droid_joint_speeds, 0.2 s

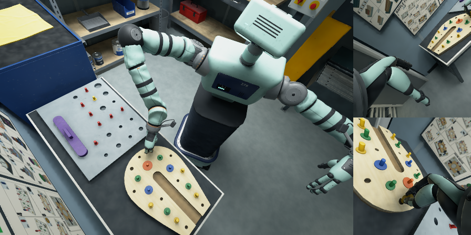R joints -54 142 42 123 45 -45 122, 490 -255 64, 2 3 -100, 100 0 2, 4, tips 13 28 104, 18 45 106, 3 45 105. L joints 51 80 8 119 131 -118 61, 459 306 322, 0 0 -100, -91 42 0, 81, tips 13 10 103, 18 -89 104, 3 -90 105. Torso joints 153. Base. Camera 743 -134 794, -54 -8 -84, -34 93 13

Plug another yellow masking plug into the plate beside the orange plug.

[-0.06, 0.00, 0.01, 0.00, -0.06, -0.01, 0.04, 1.00, 0.000, 0.000, 0.000, 0.000, 0.000, 0.000, 0.000, 0.000, 0.000, 0.00, 0.00, 0.00, 0.00, 0.00, 0.00, 0.00, 0.00, 0.000, 0.000, 0.000, 0.000, 0.000, 0.000, 0.000, 0.000, 0.000, 0.000, 0.000, 0.000, 0.00]
